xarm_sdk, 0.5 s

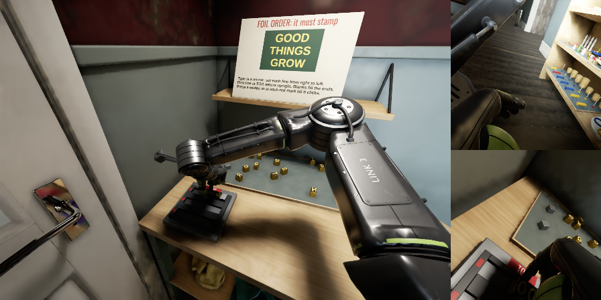R 501 -173 893, -1 1 -100, 72 -70 -1, 12, tips 17 29 124, 15 66 125, 7 45 62, -10 43 56, -22 42 51. L -62 381 401, -65 51 -56, 66 75 -7, 96, tips 15 12 123, 21 -106 124, 4 -106 125, -13 -107 122, -28 -104 102. Base. Head -26 31. Camera 102 -39 1296, 77 -38 -51, -44 -90 0
right.set_servo_cartesian([501.4, -172.8, 892.9, -179.5, 0.0, 45.9])
right.set_gripper_position(104)
right.move_thumb(17.1, 28.9, 124.4)
right.move_index(15.1, 66.2, 124.8)
right.move_middle(6.7, 45.2, 62.4)
right.move_ring(-10.2, 43.2, 56.0)
right.move_little(-21.9, 42.0, 51.0)
left.set_servo_cartesian([-61.8, 380.5, 400.7, -173.2, -55.4, 133.3])
left.set_gripper_position(850)
left.move_thumb(15.0, 12.0, 123.1)
left.move_index(21.1, -105.7, 124.2)
left.move_middle(4.0, -106.2, 125.3)
left.move_ring(-12.6, -106.9, 121.5)
left.move_little(-28.2, -104.4, 102.2)
base.move(0.0, 0.0, 0.0)
head.move(-25.9, 30.7)

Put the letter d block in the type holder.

right.set_servo_cartesian([535.8, -234.4, 928.5, -180.0, -0.1, 48.5])
right.set_gripper_position(144)
right.move_thumb(16.0, 24.4, 124.3)
right.move_index(15.1, 67.9, 125.9)
right.move_middle(6.7, 43.2, 69.6)
right.move_ring(-10.2, 40.0, 60.2)
right.move_little(-21.0, 39.0, 55.1)
left.set_servo_cartesian([-61.7, 380.5, 400.7, -173.3, -55.4, 133.3])
base.move(0.1, 0.0, 0.0)
